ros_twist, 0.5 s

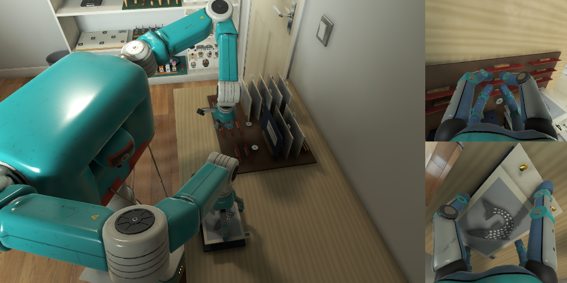R 420 2 812, 1 -2 -100, 88 47 0, 111, tips 0 -63 123, 86 0 117, 0 62 123, -85 0 117. L 313 353 833, -16 29 -94, -94 23 24, 20, tips 0 17 123, 16 0 123, 0 -17 123, -16 0 123. Base. Camera 527 -369 1549, -22 64 -74, 94 33 0

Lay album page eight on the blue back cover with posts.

right_twist: {linear: {x: -0.002, y: 0.000, z: -0.003}, angular: {x: 0.00, y: 0.00, z: 0.00}}
right_gripper: {position: 0.097}
right_thumb: {thumb_x: 0.000, thumb_y: 0.000, thumb_z: 0.000}
right_index: {index_x: 0.000, index_y: 0.000, index_z: 0.000}
right_middle: {middle_x: 0.000, middle_y: 0.000, middle_z: 0.000}
right_ring: {ring_x: 0.000, ring_y: 0.000, ring_z: 0.000}
left_twist: {linear: {x: 0.000, y: 0.000, z: 0.000}, angular: {x: 0.00, y: 0.00, z: 0.00}}
left_gripper: {position: 0.020}
left_thumb: {thumb_x: 0.000, thumb_y: 0.000, thumb_z: 0.000}
left_index: {index_x: 0.000, index_y: 0.000, index_z: 0.000}
left_middle: {middle_x: 0.000, middle_y: 0.000, middle_z: 0.000}
left_ring: {ring_x: 0.000, ring_y: 0.000, ring_z: 0.000}
cmd_vel: {linear: {x: 0.000, y: 0.000}, angular: {z: 0.000}}
